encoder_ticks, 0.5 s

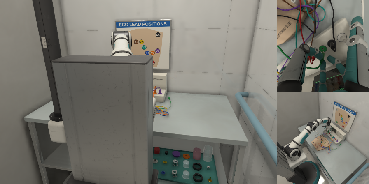R joints -18 67 46 -4 68 19, 755 209 97, 0 -6 -100, 100 0 0, 16, tips 0 -13 131, 105 -34 136, 13 18 142, -8 10 131, -111 -36 129. Torso joints 753. Base. Camera -580 -215 570, 91 23 -35, 23 -97 -3
1845,2810,2571,2007,2823,2269,16,0,-13,131,105,-34,136,13,18,142,-8,10,131,-111,-36,129,753,0,0,2048

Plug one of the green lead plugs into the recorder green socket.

1844,2812,2576,2008,2815,2271,1,0,-8,127,105,-34,136,13,17,142,-5,4,125,-112,-36,129,753,0,0,2048
